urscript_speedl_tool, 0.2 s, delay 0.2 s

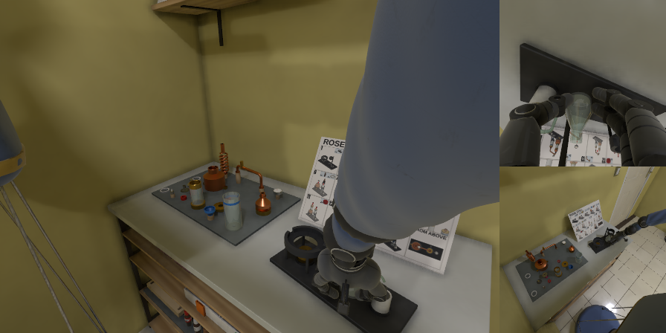R 193 493 436, 21 89 40, -89 0 45, 31, tips 0 -28 177, 15 26 178, -15 26 178. Base. Camera 535, -2 38 92, 100 5 0

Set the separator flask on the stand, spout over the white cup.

speedl(in_tool([-0.003, 0.005, -0.001, 0.01, 0.00, 0.04]), a=5)
rq_move(203)
set_thumb([0.000, 0.000, 0.000])
set_index([0.000, 0.000, 0.000])
set_middle([0.000, 0.000, 0.000])
set_base([0.000, 0.000, 0.00])
